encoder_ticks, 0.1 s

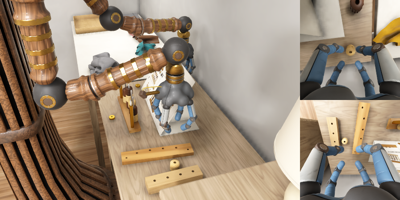R joints 4 -8 6 120 1 -112 -54, 458 -309 212, 0 0 -100, 71 70 0, 58, tips 0 -39 178, 39 0 179, 0 39 178, -40 0 178. L joints -16 30 37 57 -18 -82 -69, 729 283 76, 0 0 -100, -58 82 0, 59, tips 0 39 178, 39 0 179, 0 -39 178, -39 0 179. Torso joints 627. Base. Camera 176 -1028 836, 22 80 -56, 96 -27 -2
2095,1961,2113,3417,2060,770,1431,58,0,-39,178,39,0,179,0,39,178,-40,0,178,1866,2394,2467,2695,1846,1110,1262,59,0,39,178,39,0,179,0,-39,178,-39,0,179,627,0,0,2048

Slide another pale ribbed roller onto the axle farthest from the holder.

2095,1960,2113,3417,2060,770,1431,59,0,-39,178,39,0,179,0,39,178,-40,0,179,1871,2396,2464,2682,1845,1119,1258,59,0,40,178,40,0,179,0,-39,178,-39,0,179,627,0,0,2048
